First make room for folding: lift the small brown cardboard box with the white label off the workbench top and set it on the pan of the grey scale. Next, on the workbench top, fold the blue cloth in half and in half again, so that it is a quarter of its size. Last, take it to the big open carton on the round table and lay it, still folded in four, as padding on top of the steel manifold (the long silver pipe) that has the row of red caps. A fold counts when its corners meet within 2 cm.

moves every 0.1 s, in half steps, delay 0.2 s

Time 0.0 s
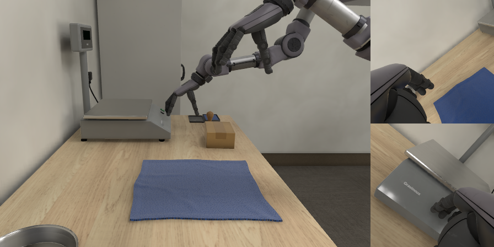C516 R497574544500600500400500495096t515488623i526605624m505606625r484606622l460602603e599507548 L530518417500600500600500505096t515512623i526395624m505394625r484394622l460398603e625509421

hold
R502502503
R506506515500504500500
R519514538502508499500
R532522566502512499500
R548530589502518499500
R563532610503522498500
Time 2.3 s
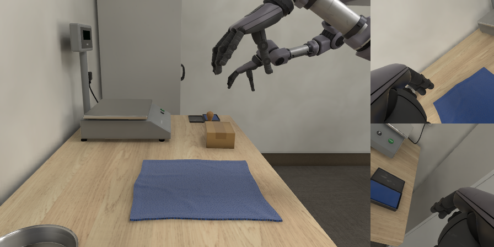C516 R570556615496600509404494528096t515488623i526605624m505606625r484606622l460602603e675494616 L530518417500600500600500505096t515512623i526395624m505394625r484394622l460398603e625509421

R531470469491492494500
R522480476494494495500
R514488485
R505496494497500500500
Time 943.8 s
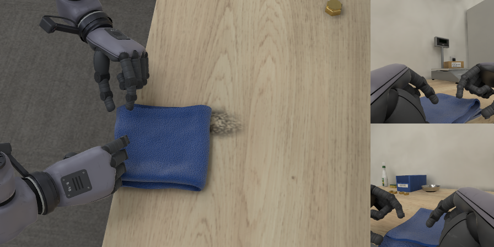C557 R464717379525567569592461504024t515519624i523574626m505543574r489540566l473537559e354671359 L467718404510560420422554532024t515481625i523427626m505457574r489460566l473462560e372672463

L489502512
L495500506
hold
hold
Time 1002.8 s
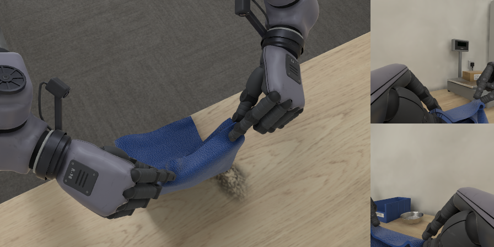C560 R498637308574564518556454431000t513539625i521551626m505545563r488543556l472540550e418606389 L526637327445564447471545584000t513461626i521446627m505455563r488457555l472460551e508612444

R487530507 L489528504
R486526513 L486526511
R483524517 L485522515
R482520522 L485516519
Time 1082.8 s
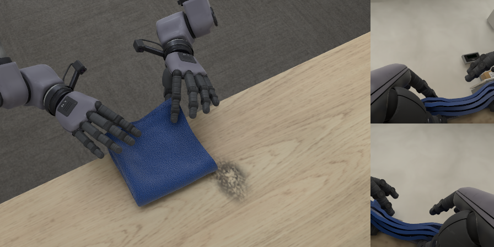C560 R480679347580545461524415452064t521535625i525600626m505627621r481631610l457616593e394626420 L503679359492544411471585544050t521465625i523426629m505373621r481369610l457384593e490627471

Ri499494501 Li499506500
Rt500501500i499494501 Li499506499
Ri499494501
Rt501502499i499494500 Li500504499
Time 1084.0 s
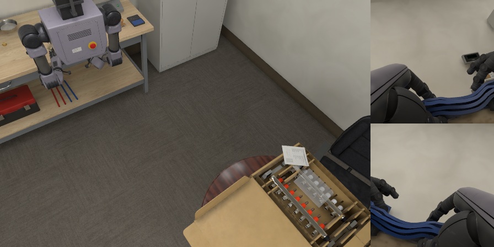C555 R316897675417545532472415545051t522536624i523576628m505627621r481631610l457616593e408844609 L294897661500544590533585458045t521466625i522438628m505373621r481369610l457384593e317844550

Ri499494499
Ri499494499 Li500502499
Ri500494499
Ri500494499
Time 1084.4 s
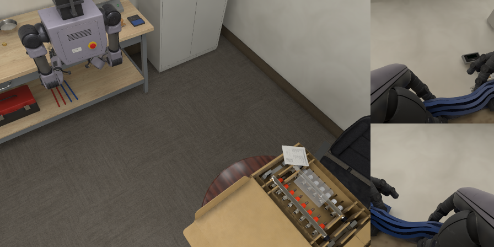C555 R316897675417545532472415545047t522536625i522569627m505627621r481631610l457616593e408844609 L294897661500544590533585458044t521466625i521441628m505373621r481369610l457384593e317844550

Ri500495499 Li500505499
Ri500495499
Ri500495499
Ri500495499 Li500503499
Ri500495499
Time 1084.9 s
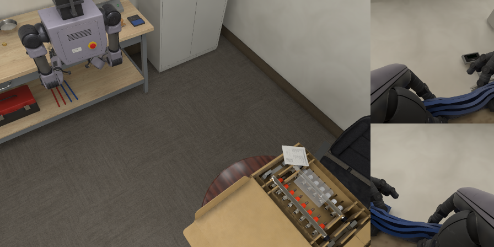C555 R316897675417545532472415545045t521535625i522563627m505627621r481631610l457616593e408844609 L294897661500544590533585458044t521466625i521441627m505373621r481369610l457384593e317844550

Rt500500499i500495499
R500498500i500495499 L500498500498500500500i500504499
R495484507492492497500t500501499i500495498 L498484504491508493500
R491468513481484492500t500504499i500495498 L495466509484516485500
R490456521477482488500i500495498 L489454513480518484500
R490454523477486486500i500495498 L485452516480516484500
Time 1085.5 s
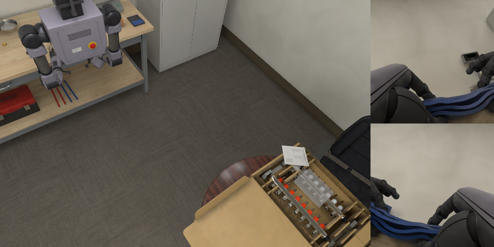C555 R315896675416546529470417547044t521533625i521559626m505627621r481631610l457616593e408844608 L294896661503546589533583456044t521466625i521441627m505373621r481369610l457384593e318844549

R490454523479488486500t500503499 L482452518480512486500
R488454523481488488500i500495498 L482454518480512486500
R486454523483488490500 L482452522482512486500
R486454525483490490500i500495498 L482454522483510488500t500499499
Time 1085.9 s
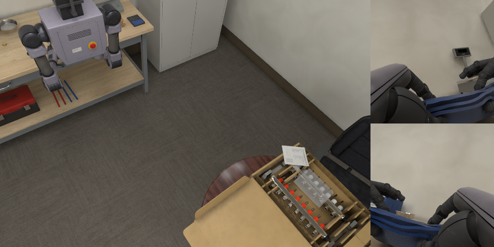C555 R313887678418556512458428555043t522534625i521558625m505627621r481631610l457616593e408844603 L292887664518556581536573441044t521467626i521442627m505373621r481369610l457384593e323844545

R484456524485492489500 L482458522485508489500
R486460523487492489500 L482460522487508491500t500498499
R484460524489494491500i500495498 L482460522487506491500t500496499
R484460524489496493500 L482460524489504493500t500495499
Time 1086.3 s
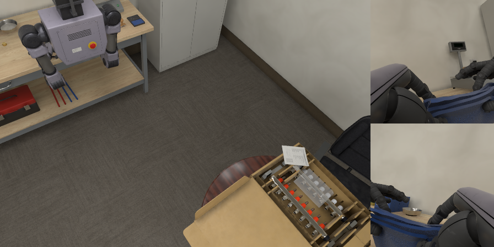C555 R310878682422563498449438559044t522533625i521557625m505627621r481631610l457616593e402844604 L289878668530563572537562431045t521467625i521442627m505373621r481369610l457384593e326844551

R484460524491496493500 L484460522489504495500t500496499
R484460524491496495500 L482460524491504495500
R484458526493498495500 L482460526491502495500
R484460526496500496500 L482460526494500497500
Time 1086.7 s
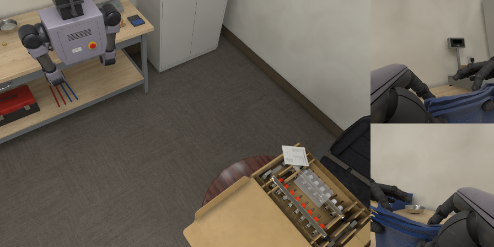C555 R307870687426566490443446562044t522533625i521557624m505627621r481631610l457616593e396843608 L286870672536567565537554424044t521467625i521442627m505373621r481369610l457384593e324843558

R482462526496500496500 L482460524496500498500
R482462526496500496500 L482460524496500498500
R482462526498500496500 L481460526496500498500
R484464524498500496500 L482462526496500498500
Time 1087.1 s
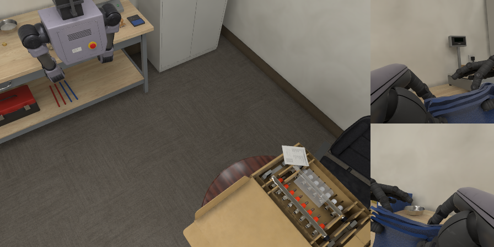C555 R304862692428568487441450563044t522533625i521557624m505627621r481631610l457616593e391841613 L283862677538569562537550422044t521467625i521442627m505373621r481369610l457384593e321842564

R490474517 L489476515
L495488507
hold
hold
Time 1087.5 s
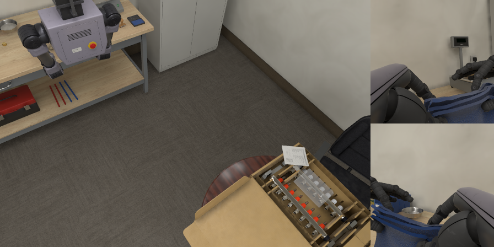C555 R301855697430569485440453564044t522533625i521557624m505627621r481631610l457616593e387840617 L279855682539570560538547420044t521467625i521442627m505373621r481369610l457384593e318841570

hold
hold
hold
hold
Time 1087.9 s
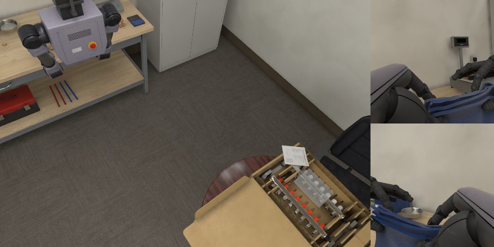C555 R301855697430569485440453564044t522533625i521557624m505627621r481631610l457616593e387840618 L279855682539570560538547420044t521467625i521442627m505373621r481369610l457384593e318841571

hold
hold
hold
hold
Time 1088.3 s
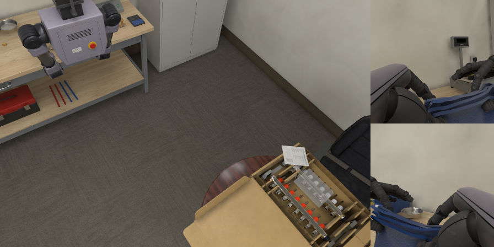C555 R301855697430569485440453564044t522533625i521557624m505627621r481631610l457616593e387840618 L279855682539570560538547420044t521467625i521442627m505373621r481369610l457384593e318841571

hold
R498498502 L498498502
R492492517 L492492517
R485484534500502500500 L487486535500502498500
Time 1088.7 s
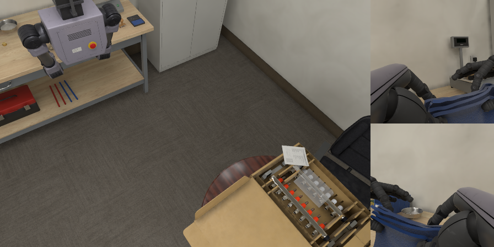C555 R301855697430569485440453564044t522533625i521557624m505627621r481631610l457616593e387840618 L279855682539570560538547420044t521467625i521442627m505373621r481369610l457384593e318841571

R482478546500504500500 L483482548
R482480546498504498500i500495498 L483480548498502500500
R482482542498504498500 L484482544
R482480544500504498500 L484480546
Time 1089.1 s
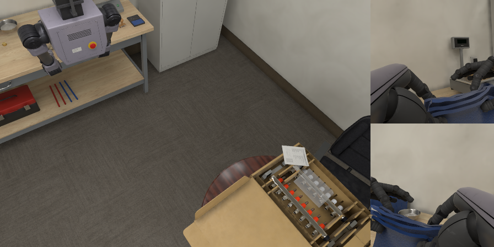C555 R298852702429569486441453565044t521533625i521556624m505627621r481631610l457616593e384838623 L277852688540570559538547420044t521466625i521442627m505373621r481369610l457384593e315839576

R482482544500504500500 L484482546500502498500
R484482540500504500500 L486482542
R488488525 L489488527
hold
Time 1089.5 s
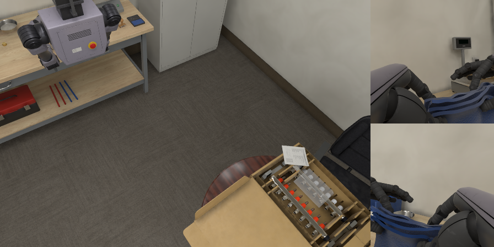C555 R295849711430570487442454567044t521533625i521556624m505627621r481631610l457616593e381834631 L274849697541570558537546419044t521467625i521442627m505373621r481369610l457384593e310835585

hold
hold
hold
B498500503
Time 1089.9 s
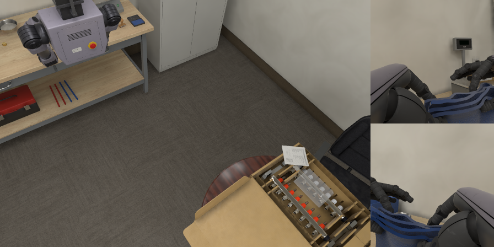C555 R293847714430570488442454568044t521533625i521556624m505627621r481631610l457616593e380833634 L273847701542570558537546419044t521466625i521442627m505373621r481369610l457384593e308833588

R500500500 B495500509
L500502498498500500500 B490499516
B486499523
L502500500 B481498530
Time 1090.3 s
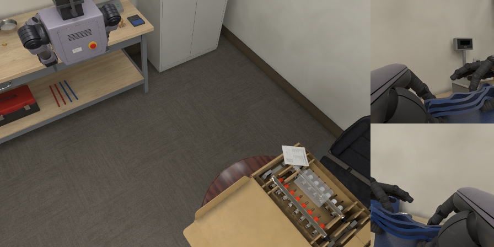C555 R292847713430570487442454567044t521533625i521556624m505627621r481631610l457616593e380833633 L272847699541570559537546419044t521466625i521442627m505373621r481369610l457384593e308833587

B477498538
B474498544
B470497550
B467496555
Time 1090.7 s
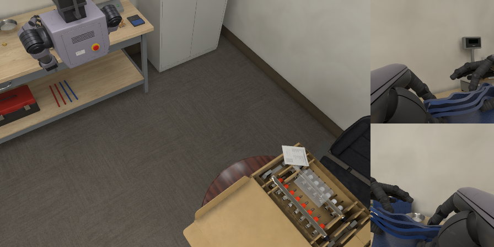C555 R285847701431570481436454562044t521533625i521556624m505627621r481631610l457616593e379833628 L266847685536570561544545422044t521466625i521442627m505373621r481369610l457384593e311833576

B463496561
B461496566
Ri500495498 B457495572
B455494576
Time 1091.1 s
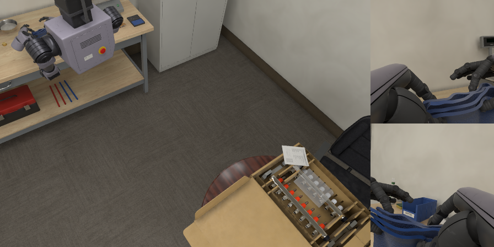C555 R274847676435570471428454552044t522533625i521556624m505627621r481631610l457616593e378833619 L258847657526570566555545430044t521466625i521442627m505373621r481369610l457384593e319833557

B452494579
B450494583
B449493585
B447493588
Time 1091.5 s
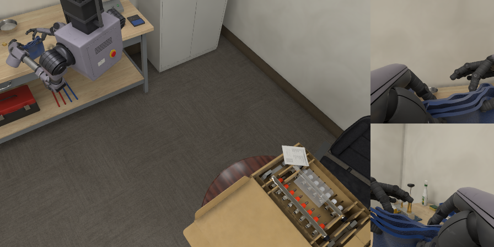C555 R265847639443570458418454535044t522532625i521556624m505627621r481631610l457616593e379833605 L253847618512570570569545443043t521466625i521442627m505373621r481369610l457384593e335833532

Ri500495498 B447493588
B447493589
B446492591
B447492589
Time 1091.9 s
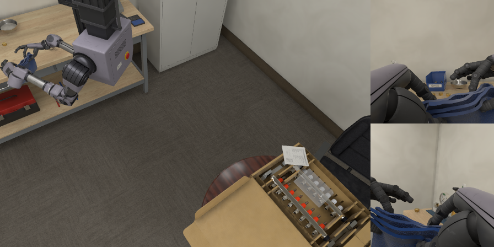C555 R266848595455570445412454514044t522532625i521555624m505627621r481631610l457616593e384833590 L259847571494570571581545462043t520466625i521442627m505373621r481369610l457384593e359833508

B447493588
B448493587
Ri500495498 B448493586
B451494582
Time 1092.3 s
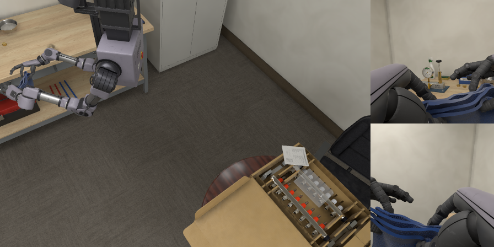C555 R277847551470570435412454491044t522532625i521555623m505627621r481631610l457616593e393833576 L277847526476570567588545484043t520466625i521442627m505373621r481369610l457384593e389833491

B452494580
B455494576
B456494573
B459495569
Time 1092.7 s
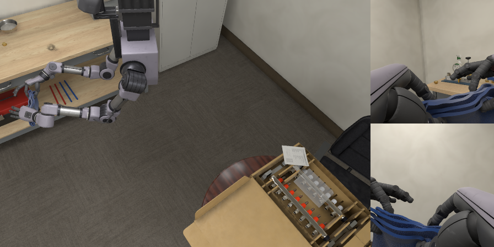C555 R298847514486570430416454470044t522532625i521555623m505627621r481631610l457616593e404833566 L303847490461570560589545505043t520466625i521442627m505373621r481369610l457384593e421833482

Rt499505499 B463496562
B467497556
B470497550
Ri500495498 B472497546
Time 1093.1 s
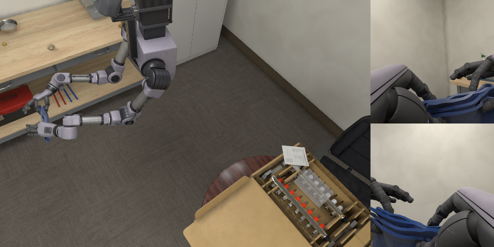C555 R321848488501570429424454454044t522532625i521555623m505627621r481631610l457616593e415833560 L332847465450570551586545523043t520466625i521442627m505373621r481369610l457384593e448833481

B476498539
B481499532
B485499525
B490499518
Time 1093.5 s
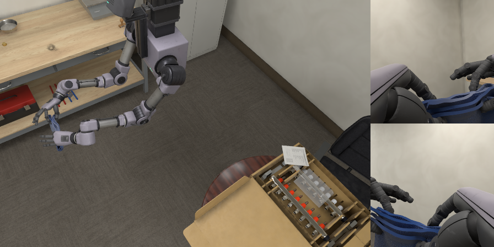C555 R340848473510570429430454445044t522531625i521554623m505627621r481631610l457616593e423833557 L353847452444570544583545534043t520466625i521442627m505373621r481369610l457384593e466833483

B494499511
B498500505
B499503505
B500507510
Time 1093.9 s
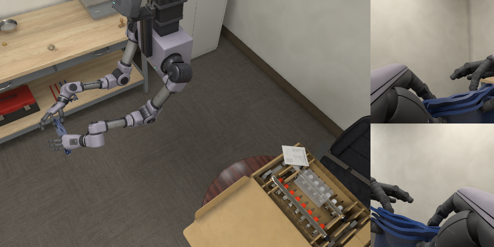C555 R348848467514570430434454441044t522531625i521554623m505627621r481631610l457616593e426833556 L362847447441570540581545538043t520466625i521442627m505373621r481369610l457384593e474833485

B499511518
B499516526
B498520533
B498524539
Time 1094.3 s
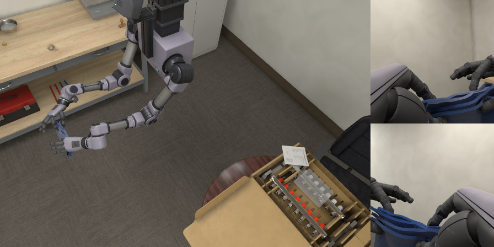C555 R351847462516570430435454439044t522531625i521554623m505627621r481631610l457616593e427833552 L366847442440570539580545541043t520466625i521442627m505373621r481369610l457384593e477833483

B498527545
B498531551
B497535558
Ri500495498 B496539564
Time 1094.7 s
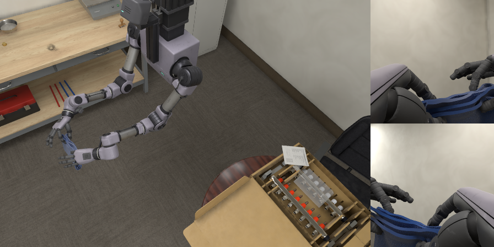C555 R367847440523570432442454433044t522531625i521554623m505627621r481631610l457616593e433833538 L384847422437570532575545549043t520466625i521442627m505373621r481369610l457384593e490833474

B496541569
B496543572
B495545576
B495548580
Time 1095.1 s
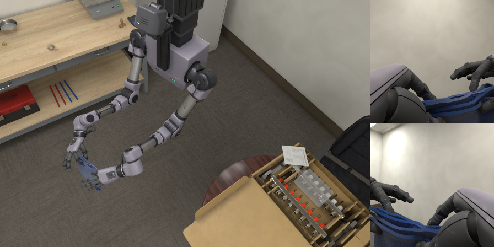C555 R399847407535570438455454423044t522531625i521554623m505627621r481631610l457616593e446833515 L418847392432570520565545561043t520466625i521442627m505373621r481369610l457384593e513833463

B494551584
B494552586
Ri500495498 B494552586
B494553588
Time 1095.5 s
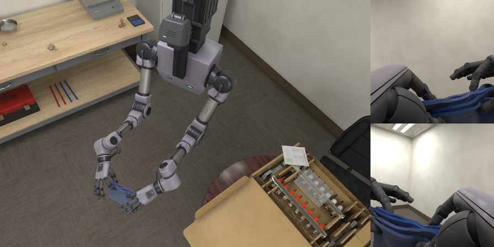C555 R446847375548570447474454415044t523531625i521554623m505627621r481631610l457616593e468833491 L468847365429570504549545574043t521466625i521442627m505373621r481369610l457384593e545833455

B494554590
B494554591
B494553589
B494553588
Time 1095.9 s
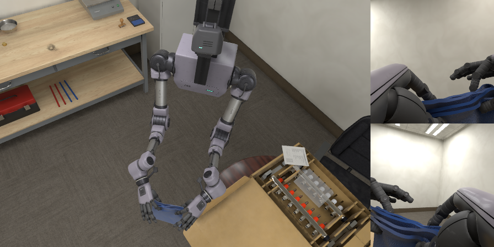C555 R505847352560570461496454411044t523531625i521553622m505627621r481631610l457616593e498833470 L530847348430570487529545584043t521466625i521442627m505373621r481369610l457384593e582833455

B494553588
Ri500495498 B494551585
B494550583
B495547578
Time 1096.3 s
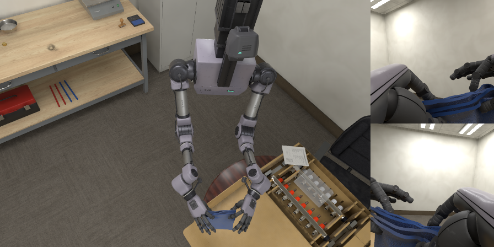C555 R569847346568570477518454413044t523531625i521553622m505627621r481631610l457616593e532833458 L594847348436570470507545589043t521466625i521442627m505373621r481369610l457384593e617833463

B495544574
B496541570
B496540567
B497536560
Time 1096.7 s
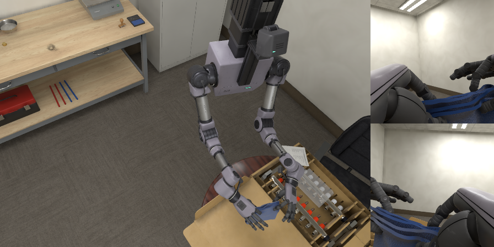C555 R626847353571570493537454419044t523531625i521553622m505627621r481631610l457616593e564833455 L649847361444570456487545588043t521466625i521442627m505373621r481369610l457384593e646833479

B497533554
B498530550
B498526543
B499522537
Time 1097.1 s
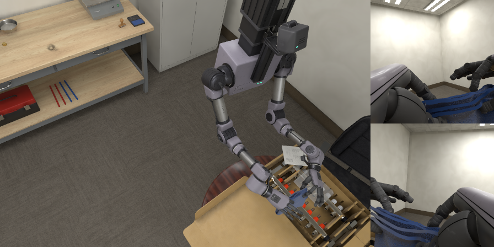C555 R668847368571570505551454427044t523530626i521553622m505627621r481631610l457616593e589833457 L689847380453570447472545585043t521466625i521442627m505373621r481369610l457384593e665833496

B499518530
B499514523
B499509515
B500505508
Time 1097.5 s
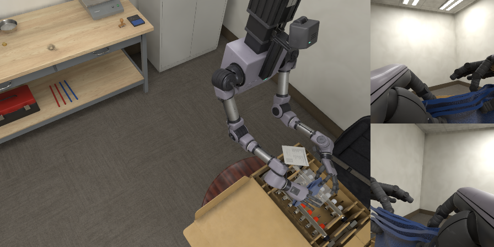C555 R692847381570570513558454433044t523530626i521552622m505627621r481631610l457616593e605833461 L713847395459570442462545581043t521466625i521442627m505373621r481369610l457384593e676833507

hold
hold
hold
hold
